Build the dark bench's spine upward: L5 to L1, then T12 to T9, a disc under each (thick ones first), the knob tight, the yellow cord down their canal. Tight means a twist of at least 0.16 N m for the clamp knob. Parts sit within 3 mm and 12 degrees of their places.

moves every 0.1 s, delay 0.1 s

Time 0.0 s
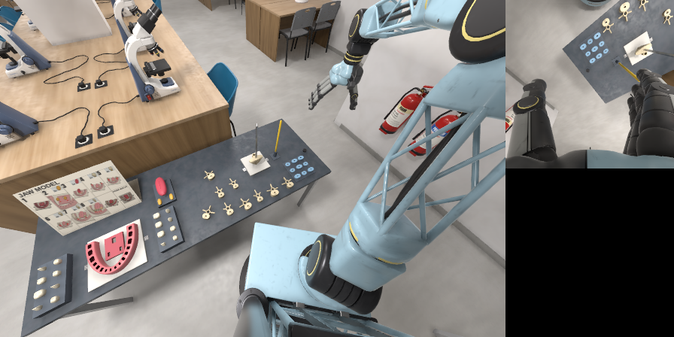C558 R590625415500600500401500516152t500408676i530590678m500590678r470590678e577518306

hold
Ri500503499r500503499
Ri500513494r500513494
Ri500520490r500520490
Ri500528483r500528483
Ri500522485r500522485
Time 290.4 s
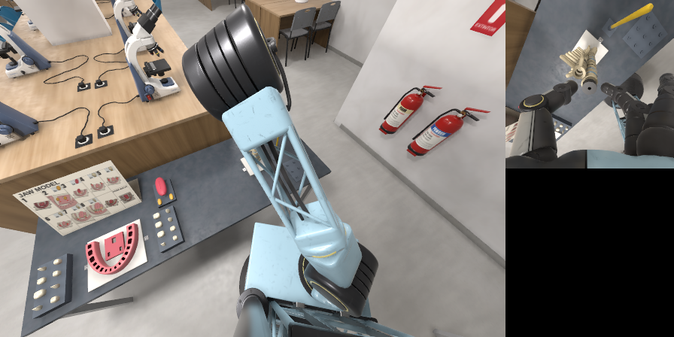C558 R505656419500600500598500483041t500467676i530624658m500531678r470623658e497538315

R500499500500455501500i500502498r500501499
R500500500500455501500
R501500500500455500500r500501499e516494503
R500500500500455500500
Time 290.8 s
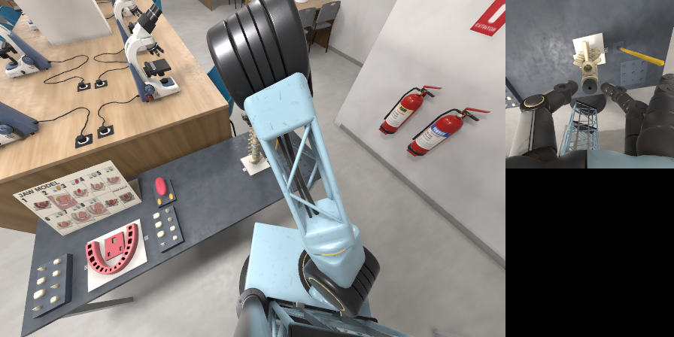C558 R505656419500600499587501549041t500467676i530623659m500531678r470621660e505534316

R499499500500455500500r500503497
R500499500500455501500r500504496
R501500500500455501500
R500500500500455500500
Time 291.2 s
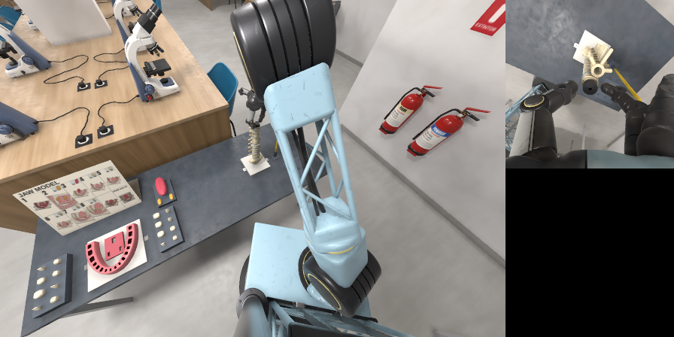C558 R505656419500600499536501593041t500467676i530623659m500531678r470621660e513531318

R500499500500454500500e512497503
R500499500500454500500
R500500500500455500500
R500500500500455500500
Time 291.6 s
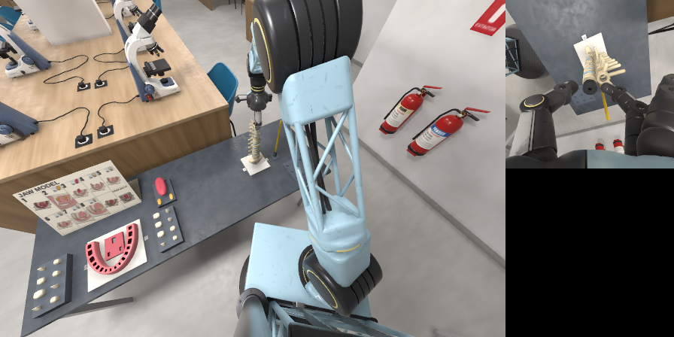C558 R505656419501600499475501597041t500467676i530623659m500531678r470622660e520530320

R500500500500455500500
R500500500500455500500
R501500500500455500500
R501500500500455500500
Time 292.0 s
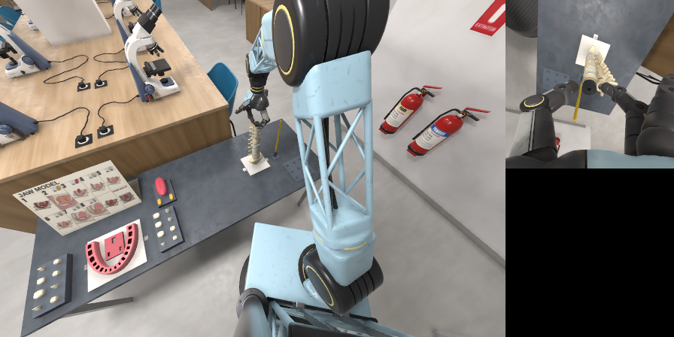C558 R505656419501600500419501559041t500467676i530623658m500531678r470622660e527529322

R501500499500455500500e512498503
R500500499500455500500
R500499500500455500500
R501499500500454500500
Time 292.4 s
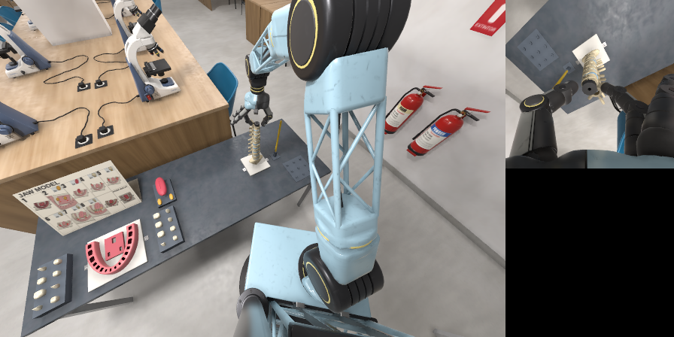C558 R505656419501600501400501494041t500467676i530623658m500531678r470622660e533528323

R501500500500454500500
R500500499500455500500
R500500499499455500500e513501504
R501500500499455500500
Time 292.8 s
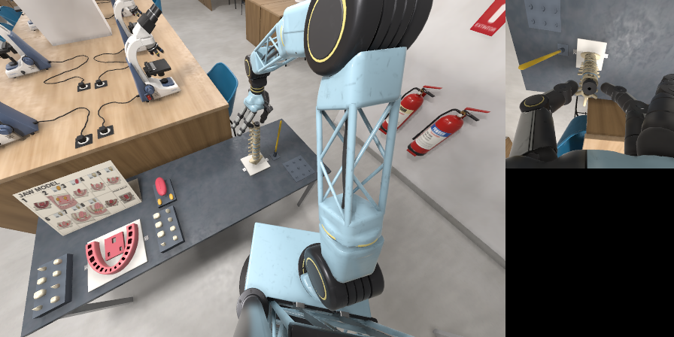C558 R505656419501600501427501432041t500467676i530623658m500531678r470622660e539528325

R500500500500458500500
R501500500500464501500
R501500500500474501500
R500500500500488500500
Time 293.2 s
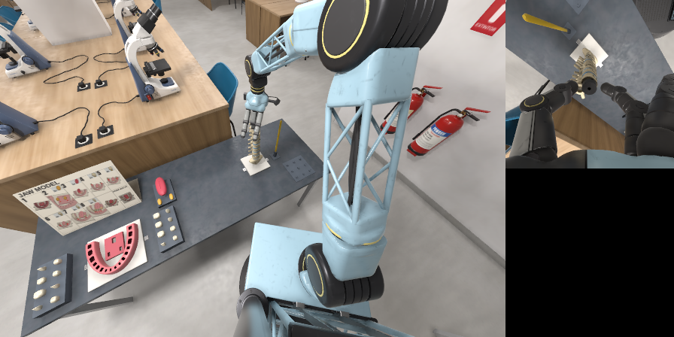C558 R506656419500600501481501402041t500467676i530623658m500531678r470622660e545529326

hold
hold
hold
R501499500t500503500i500502498m500496500r500503497
